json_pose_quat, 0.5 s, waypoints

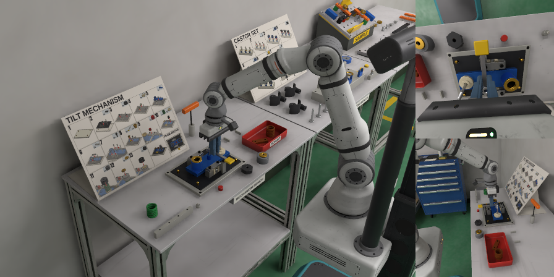R 502 184 91, 0 0 -100, 8 100 1, 9. Camera -320 1263 1081, 51 -64 -57, -78 -62 0
{"arm": {"position": [0.502, 0.184, 0.091], "rotation": [0.002, 0.041, 0.999, 0.003], "gripper": 0.009}}

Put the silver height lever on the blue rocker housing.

{"arm": {"position": [0.502, 0.184, 0.078], "gripper": 0.000}}
